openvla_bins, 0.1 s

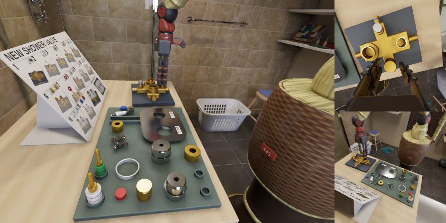R -23 -160 817, -9 86 51, 5 -51 86, 50. Camera 372, 8 -86 -51

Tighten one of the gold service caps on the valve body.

128 128 128 128 128 128 98
